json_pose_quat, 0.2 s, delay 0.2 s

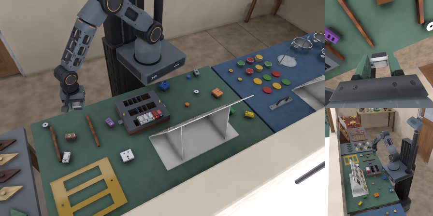R 116 -464 111, 0 -1 -100, -51 -86 1, 44. Base. Camera 837 -615 919, -45 44 -78, 65 76 6
{"arm": {"position": [0.116, -0.464, 0.111], "rotation": [0.005, 0.965, -0.262, -0.001], "gripper": 0.044}, "base": [0.000, 0.000, 0.000]}

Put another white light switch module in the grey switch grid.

{"arm": {"position": [0.207, -0.389, 0.121], "rotation": [0.001, 0.864, -0.503, -0.001], "gripper": 0.036}}
